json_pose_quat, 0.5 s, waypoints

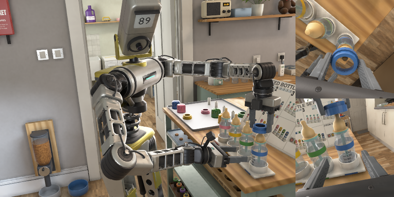R 484 -27 92, 76 64 -14, 64 -77 0, 70. L 550 29 189, 0 0 -100, 91 -41 0, 55. Base. Camera 647 -977 598, -47 83 -28, 88 48 -6
{"right": {"position": [0.484, -0.027, 0.092], "rotation": [0.226, -0.709, -0.258, -0.616], "gripper": 0.070}, "left": {"position": [0.550, 0.029, 0.189], "rotation": [0.001, 0.838, 0.545, -0.001], "gripper": 0.055}, "base": [0.000, 0.000, 0.000]}

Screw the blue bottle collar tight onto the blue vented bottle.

{"left": {"position": [0.550, 0.031, 0.156], "gripper": 0.046}}
